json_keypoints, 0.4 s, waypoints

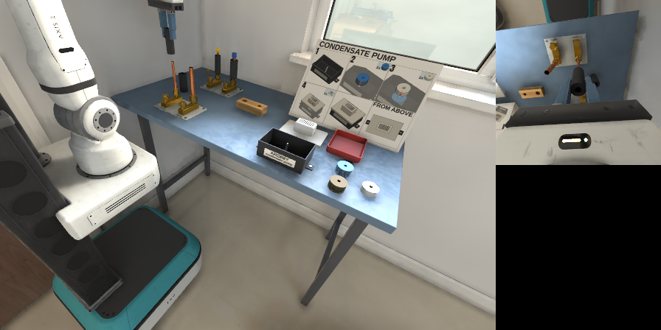R 411 58 1048, 0 0 -100, 0 100 0, 25. Camera -177 -624 1222, 67 36 -64, 54 -84 9
{"arm": {"points": [411.5, 58.4, 1168.0, 411.4, 35.6, 1048.0, 411.5, 81.1, 1048.0]}}

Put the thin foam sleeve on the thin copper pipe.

{"arm": {"points": [412.7, 58.9, 1145.0, 412.6, 37.6, 1025.0, 412.7, 80.2, 1025.0]}}
